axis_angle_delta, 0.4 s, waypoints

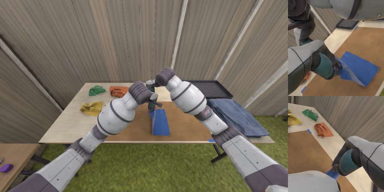R 694 -50 1047, 1 1 -100, 91 42 1, 0, tips 19 44 154, 26 60 154, 6 61 153. L 552 -51 1047, 1 0 -100, -91 42 -1, 0, tips 21 -44 154, 31 -62 155, 6 -60 153. Base. Head 0 42. Camera 121 1 1549, 74 0 -67, 0 -100 0

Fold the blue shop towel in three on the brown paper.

right position: 0.0 -0.1 0.0; rotation: 0.83 -0.23 0.50 0.1; thumb: 0.6 3.0 -1.1; index: 0.3 -1.7 -0.7; middle: 0.0 -0.6 -0.3
left position: 0.0 -0.1 0.0; thumb: 0.4 -3.0 -1.2; index: -0.2 1.9 -0.8; middle: 0.1 0.6 -0.3
base: 0.0 0.0 0.0
head: 0.0 -0.1
